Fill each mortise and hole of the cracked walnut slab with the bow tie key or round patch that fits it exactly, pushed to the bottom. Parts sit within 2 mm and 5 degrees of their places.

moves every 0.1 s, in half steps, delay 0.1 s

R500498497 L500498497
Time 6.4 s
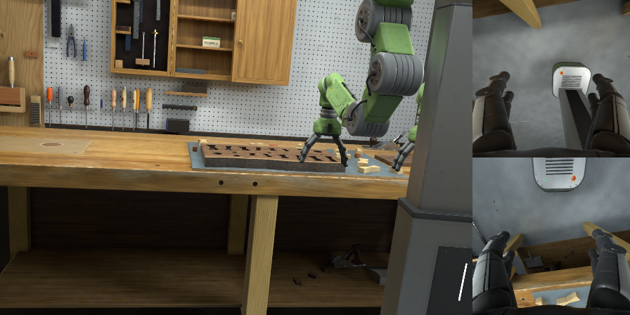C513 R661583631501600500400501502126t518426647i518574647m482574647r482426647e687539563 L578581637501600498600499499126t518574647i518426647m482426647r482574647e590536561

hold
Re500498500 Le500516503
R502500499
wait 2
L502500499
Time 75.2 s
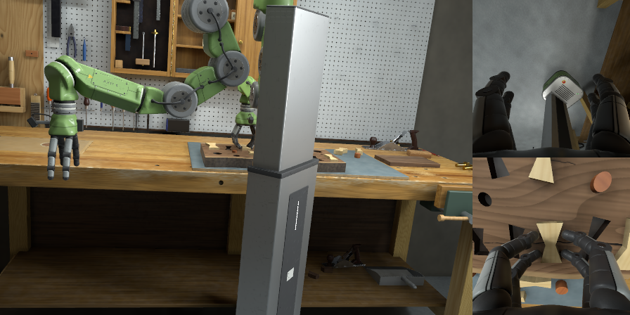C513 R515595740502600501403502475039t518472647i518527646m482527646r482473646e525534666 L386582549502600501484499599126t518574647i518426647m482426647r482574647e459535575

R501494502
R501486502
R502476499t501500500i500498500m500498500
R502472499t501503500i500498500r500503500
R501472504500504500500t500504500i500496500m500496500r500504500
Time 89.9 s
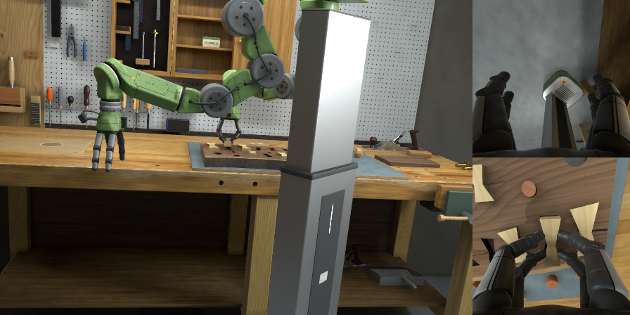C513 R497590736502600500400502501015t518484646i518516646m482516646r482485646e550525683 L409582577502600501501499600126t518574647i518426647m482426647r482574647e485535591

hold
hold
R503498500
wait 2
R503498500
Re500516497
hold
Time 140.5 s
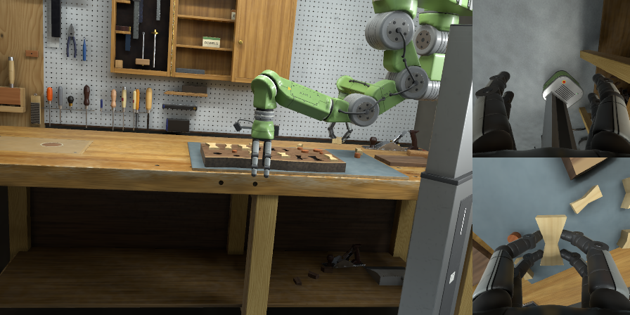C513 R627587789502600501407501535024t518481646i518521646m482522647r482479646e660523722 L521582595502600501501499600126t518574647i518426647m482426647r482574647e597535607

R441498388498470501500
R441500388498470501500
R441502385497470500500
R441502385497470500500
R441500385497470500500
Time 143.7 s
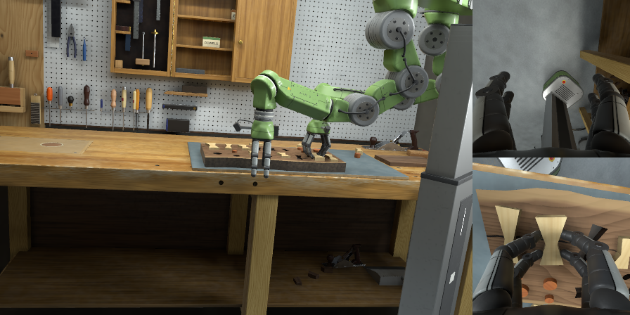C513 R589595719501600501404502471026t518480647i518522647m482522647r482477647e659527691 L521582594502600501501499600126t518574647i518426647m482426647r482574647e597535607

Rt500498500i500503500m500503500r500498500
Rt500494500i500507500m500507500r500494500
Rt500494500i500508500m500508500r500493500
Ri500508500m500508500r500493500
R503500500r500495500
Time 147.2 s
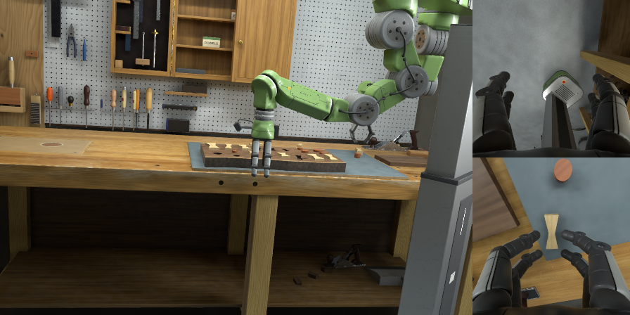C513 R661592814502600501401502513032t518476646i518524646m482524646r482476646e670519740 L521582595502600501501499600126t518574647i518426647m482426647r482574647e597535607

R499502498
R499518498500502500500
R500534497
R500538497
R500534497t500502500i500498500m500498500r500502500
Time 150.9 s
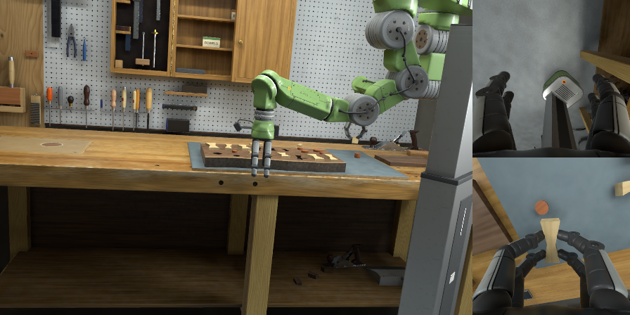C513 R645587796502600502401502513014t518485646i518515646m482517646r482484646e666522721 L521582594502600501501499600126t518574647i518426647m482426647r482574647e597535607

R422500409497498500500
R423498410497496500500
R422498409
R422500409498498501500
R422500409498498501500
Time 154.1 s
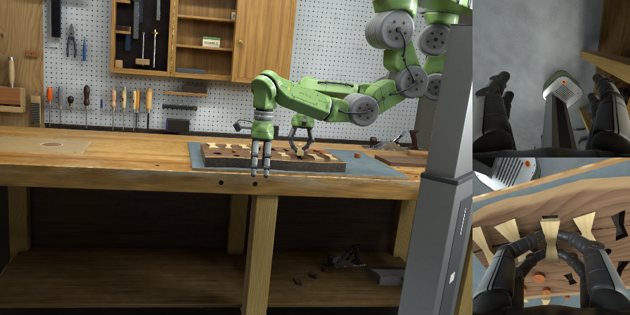C513 R572591717502600501400502506015t518485646i518515646m482517646r482484646e643520694 L520583594502600501501499600126t518574647i518426647m482426647r482574647e597535607

R503516500
R503512500
R504510499
R503508500
hold
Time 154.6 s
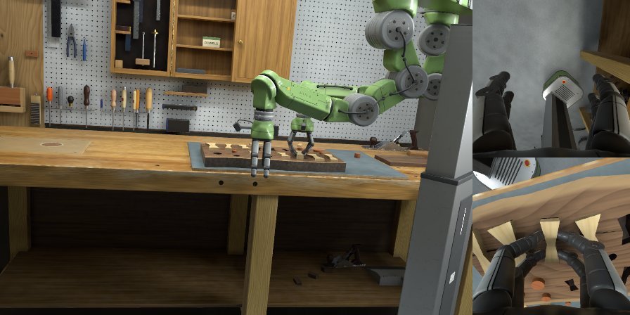C513 R572595716502600501400502506015t518484646i518515646m482517646r482484646e643521694 L521582594502600501501499600126t518574647i518426647m482426647r482574647e597535607

R501500502
hold
hold
R503500500t500504499i500495499m500493498r500506498
R502502499t500499500i500499500m500499500r500501500
Ri500501500m500501500r500499500
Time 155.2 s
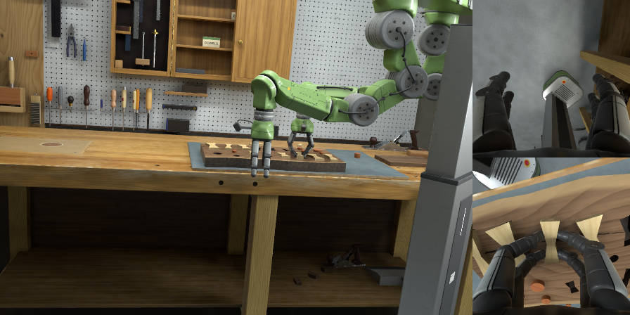C513 R572595716502600501400502506016t518483646i518515646m482517646r482483647e643521694 L521582594502600501501499600126t518574647i518426647m482426647r482574647e597535607

Rt500499500i500502500m500502500r500499500
Rt500498500i500503500m500502500r500498500
R503500500t500497500i500503500m500503500r500497500
Rt500494500i500507500m500505500r500494500
Rt500494500i500508500r500493500
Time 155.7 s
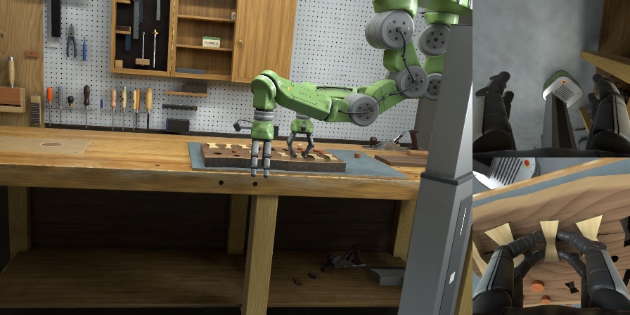C513 R571595716502600501400502506022t518480646i518518646m482520646r482481647e643521694 L520583594502600501501499600126t518574647i518426647m482426647r482574647e597535607

Rt500495500i500508500m500504500r500494500
Rt500498500m500503500r500495500
R503492500t500501500i500504501r500497500
R503484500t500501500i500500501m500499500r500501500
R503476500t500504499i500493499m500492498r500508498
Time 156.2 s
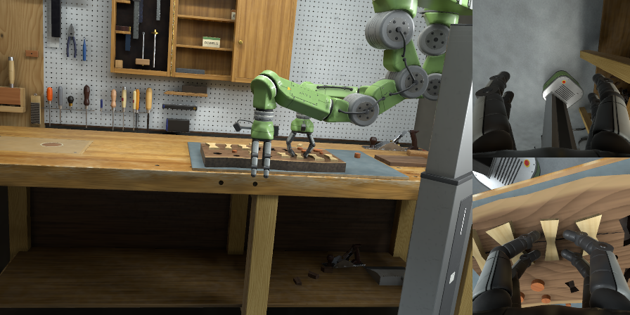C513 R571594716502600501400502506035t518476646i518527647m482525646r482474647e643521694 L520583594502600501501499600126t518574647i518426647m482426647r482574647e597535607

R504474502t500505499i500490498m500490498r500511498
R508476509500498500500t500499500i500498499m500499500r500502500
R513478521500496500500t500487501i500512501m500514502r500487502
R522482544500494500500t500480501i500521502m500523502r500478502
R532488568500492500500t500484501i500518501m500520501r500481501
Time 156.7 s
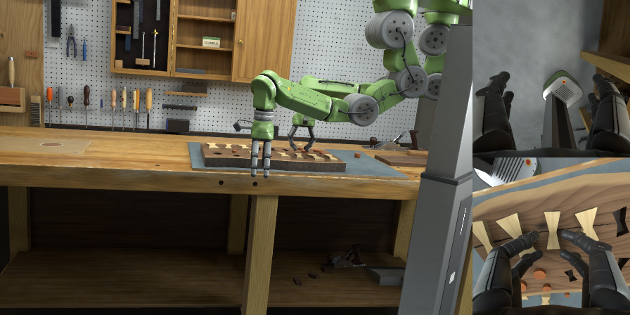C513 R574588721501600501400501503048t518467647i518531647m482530647r482470647e645519696 L520583594502600501501499600126t518574647i518426647m482426647r482574647e597535607

R544492591500490500500t500491500i500511500
R553494608500488500500
R554498612500488500500
R554498612502488499500
R552498613502488499500
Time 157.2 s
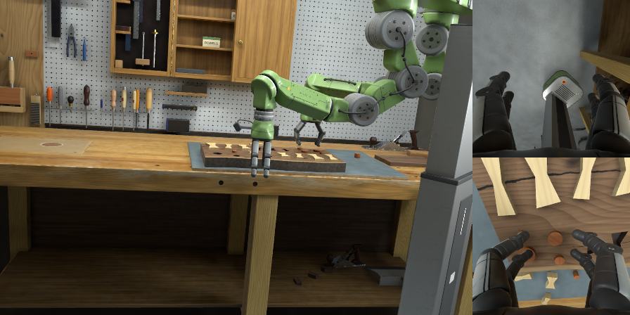C513 R587587750501600501400501492068t518458647i518541647m482541647r482459647e648519705 L521582594502600501501499600126t518574647i518426647m482426647r482574647e597535607

R552500613502486499500
R552502613503486500500
R551506609503488500500
R548510599503490500500
R540514584503490500500
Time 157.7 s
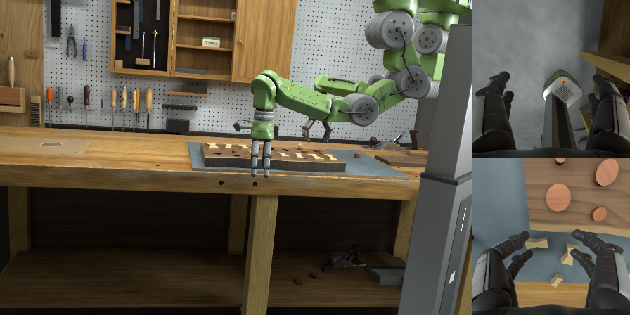C513 R601588779501600501402502480068t518458647i518542647m482542647r482459647e648519720 L521582594502600501501499600126t518574647i518426647m482426647r482574647e597535607

R528516560
R517514535503496500500
R509508516
hold
R500498497
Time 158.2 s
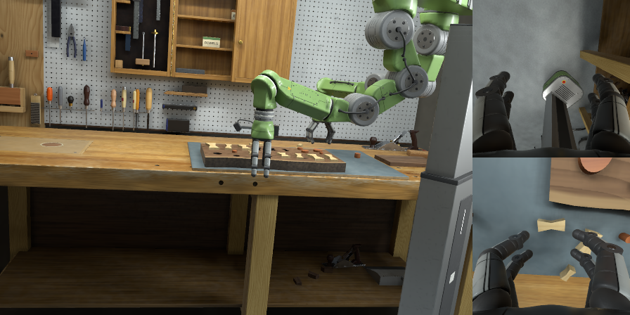C513 R606592789501600501403502477068t518458647i518542647m482542647r482459647e648519727 L521582595502600501501499600126t518574647i518426647m482426647r482574647e597535607

R502500496500500500500
R502502499
R502518499
R502534499
R500542497
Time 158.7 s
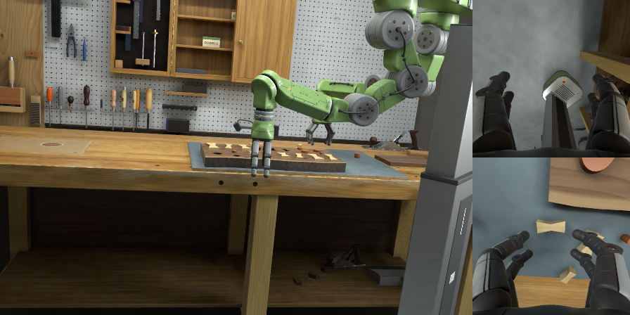C513 R606596789502600501403502477068t518458647i518542647m482542647r482459647e647520727 L521582594502600501501499600126t518574647i518426647m482426647r482574647e597535607

R502540496
R503528497
R503518497
R502508499
hold
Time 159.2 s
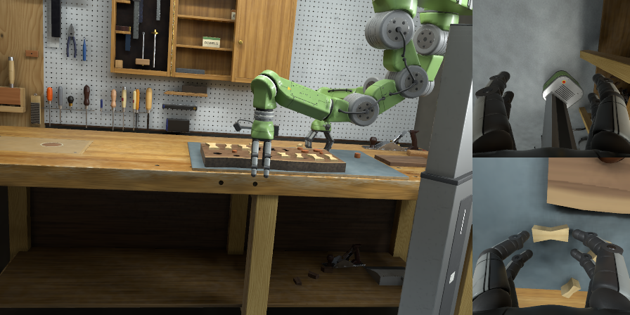C513 R606603788502600501403502477068t518458647i518542647m482542647r482459647e647523727 L521582594502600501501499600126t518574647i518426647m482426647r482574647e597535607

hold
Rt500503500i500497500m500497500r500503500
Rt500508500i500492500m500492500r500508500
Rt500501500i500498500m500498500r500502500
Rt500505499i500492499m500492499r500507499
Rt500503500i500498500m500498500r500503500
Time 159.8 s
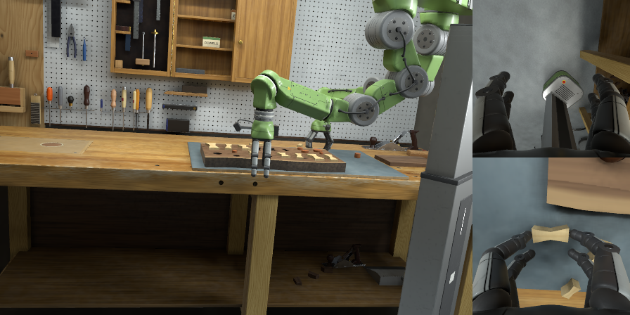C513 R605603788501600501403502477059t518462647i518537647m482537647r482463647e647523727 L521582594502600501501499600126t518574647i518426647m482426647r482574647e597535607

Rt500505500i500495500m500495500r500505500
Rt500501500i500497500r500502500
Rt500505499i500490498m500491498r500508498
Rt500510498i500484497m500486497r500514497
Rt500512497i500482496m500485496r500515496
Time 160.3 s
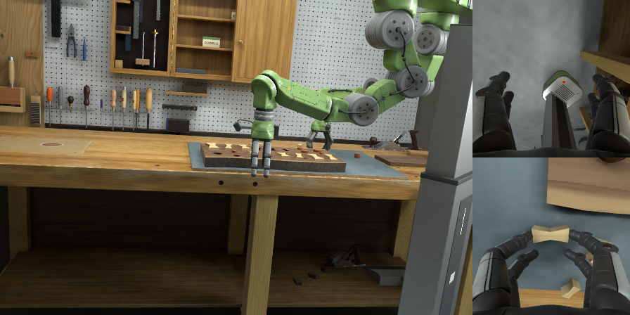C513 R605603788502600501403502477052t518465646i518533646m482526645r482474645e647523727 L521582594502600501501499600126t518574647i518426647m482426647r482574647e597535607

Rt500515497i500481496m500488497r500513497
Ri500480496
Rt500514498i500482496m500498500r500502500
R502496499t500511498i500484497m500503501r500497501
R502488499t500508499i500488498m500507502r500493502
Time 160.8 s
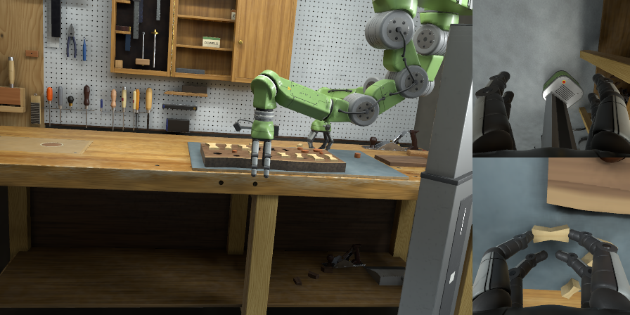C513 R606603788501600501403502477051t518466647i518533647m482515643r482486643e647523727 L521582594502600501501499600126t518574647i518426647m482426647r482574647e597535607

R503470497t500506499i500490498m500508502r500492502
R503454497t500505499i500492499m500508502r500492502
R503442500
R503444500t500509499i500488498m500499500r500501500
R503464500t500512498i500482496m500492498r500508498
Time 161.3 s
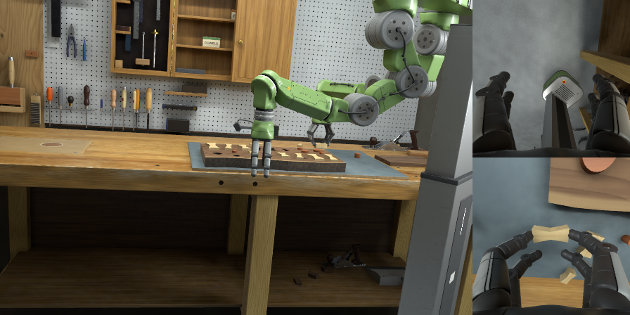C513 R606592788501600502403502477052t518466647i518533647m482524645r482476645e648520726 L521582594502600501501499600126t518574647i518426647m482426647r482574647e597535607

Rt500514497i500480495m500490497r500510497
Rt500512497i500482496m500494498r500506498
Rt500510498i500485497m500501500r500499500
R502498496500502500500t500507499i500490498m500507502r500493502
R501490489500512500500t500505500i500492499m500509503r500491503
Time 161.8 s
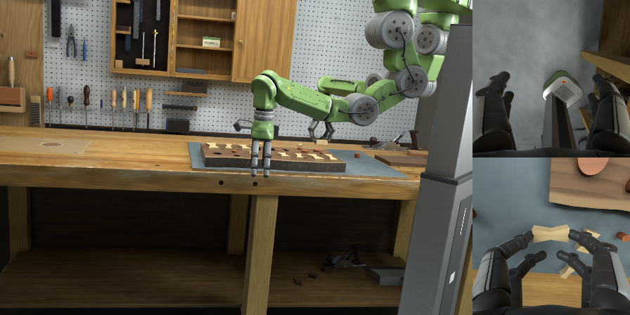C513 R606590788502600501403502477051t518466647i518533647m482519644r482482644e648518726 L521582595502600501501499600126t518574647i518426647m482426647r482574647e597535607

R503486479500522500500t500505499m500507502r500493502
R505486466500536500500t500506499i500491499m500503501r500497501
R506490458500548500500t500508498i500488498m500498499r500502499
R507494452500556500500t500510498i500485497m500494498r500506498
R507498447500560500500t500511498i500484497e516506463
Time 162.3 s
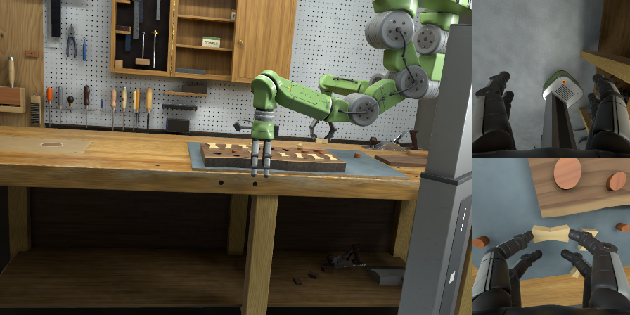C513 R606587780502600501400502508052t518466647i518534647m482523645r482477645e650518720 L521582594502600501501499600126t518574647i518426647m482426647r482574647e597535607

R507498444498564501500t500510498
R509500445498564501500t500509498i500486497m500499500r500501500
R510500444497564500500t500508499i500487498m500502501r500498501e518504463
R510500444497564500500t500507499i500489498m500503501r500497501e520512465
R509498445499564498500i500490498m500504501r500496501e520516465
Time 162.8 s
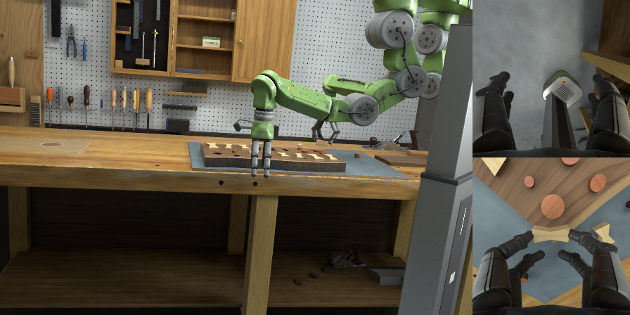C513 R606587765502600500423501563051t518466647i518533647m482520644r482480644e656519709 L521582594502600501501499600126t518574647i518426647m482426647r482574647e597534607

R507498447500564500500t500506499
R507500447500564500500t500507499
R507500447497564500500t500508499i500488498m500499500r500501500
R507500452497556500500t500510498i500486497m500497499r500503499
R507500459500546500500m500496499
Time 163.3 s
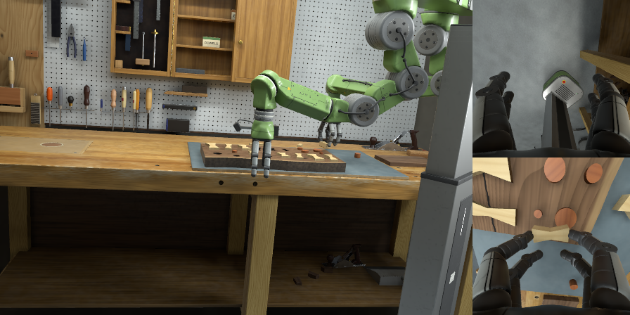C513 R607587751501600499472501596051t518466647i518533647m482522645r482478645e662520699 L521582594502600501501499600126t518574647i518426647m482426647r482574647e597535607

R505500472500534500500m500498499
R504500483497522500500t500509498i500487497m500500501
Rt500508499i500488498m500502501r500499501e503550497
R503500497t500507499i500489498r500498501
Rm500502500r500498501
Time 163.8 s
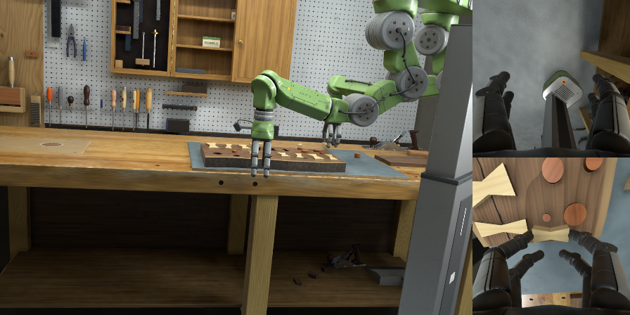C513 R607587746501600498494502600051t518466647i518533647m482521645r482479645e665520695 L520582594502600501501499600126t518574647i518426647m482426647r482574647e597535607

Ri500490498r500498500
Rm500502500r500498500 B500500501
Rm500501500r500499500 B504504509
Rt500508499i500488498m500498500r500502500 B512511524
Rt500509498i500486497m500497499r500503499 B519518541
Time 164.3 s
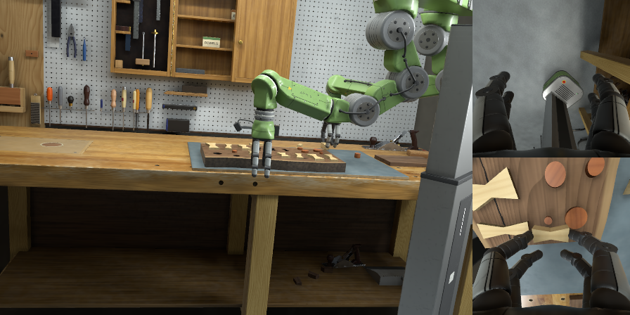C513 R604587745501600498491502600052t518466647i518533647m482523645r482477645e663520695 L521582592502600501499499600126t518574647i518426647m482426647r482574647e596535607

R489500499502500499500t500510498m500497499r500503499 B525524553
B529528560
R492500497t500508499i500488498m500500501r500500501 B529529563
Rm500501501r500499501 B527528561
Rt500507499i500489498m500502501r500498501 B524524553
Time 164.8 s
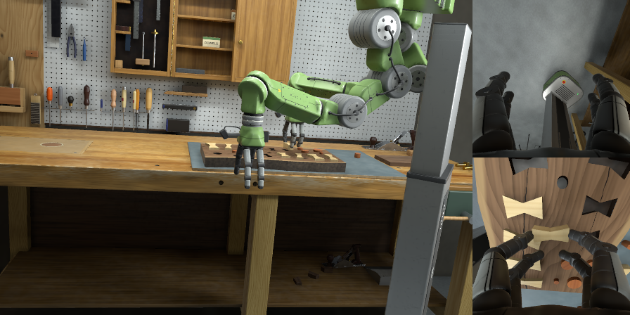C513 R558587728502600499470502595051t518466647i518533647m482521645r482480645e631520693 L511583560502600501477499597126t518574647i518426647m482426647r482574647e584535592

Ri500490498m500502500r500497500 B519518540
Rt500506499i500491499m500503501 B511511524
Ri500492499r500497501
Rt500507498i500490498m500501500r500499500
Rt500508498i500488497m500498499r500502499
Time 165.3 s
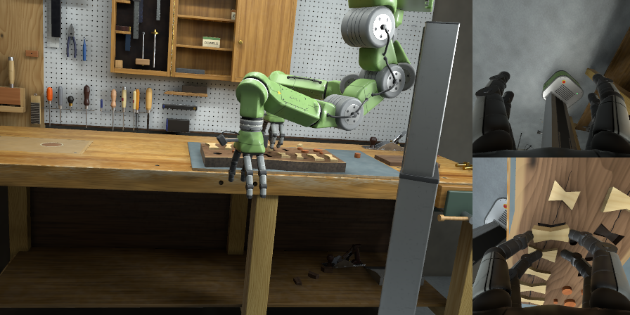C513 R541587716502600499460502592052t518466647i518534647m482524646r482476646e612520688 L511583544502600502467499594126t518574647i518426647m482426647r482574647e578535582

Ri500487498m500497499r500503499
Rt500510498i500485497m500496499r500505499
R496500495t500511498i500484497m500495499r500505499
Ri500485497m500497499r500503499
Rt500509498i500487497m500501500r500499500
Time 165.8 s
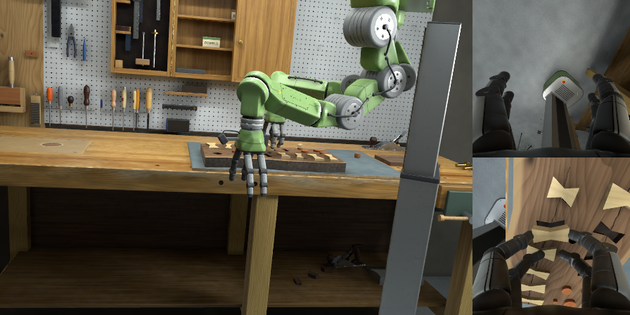C513 R540587716502600499460502592051t518466647i518533647m482518644r482482644e612520688 L510583544502600501467499595126t518574647i518426647m482426647r482574647e578535582

Rt500508499i500488498m500503501r500497501
Rt500507499i500490498m500504501r500496501
R504502502m500503501
R503512500
R503522500t500509499i500488498m500499500r500501500
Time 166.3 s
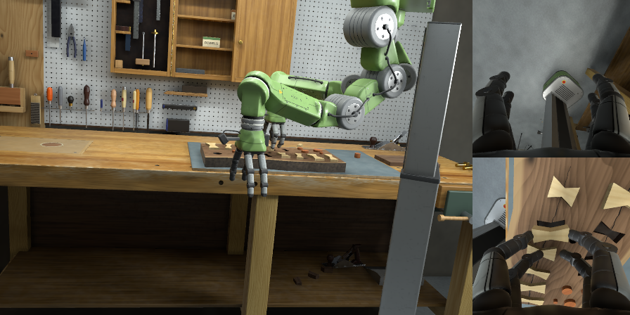C513 R541588716502600499460502592052t518466647i518533647m482522645r482478645e612521688 L511582544502600501467499595126t518574647i518426647m482426647r482574647e578535582

R503522500t500510498i500486497m500497499r500503499
R503514500
R504506502t500509499i500487498m500499500r500501500
Rt500508499i500488498m500501500r500498501
Rt500507499i500489498m500503501r500497501
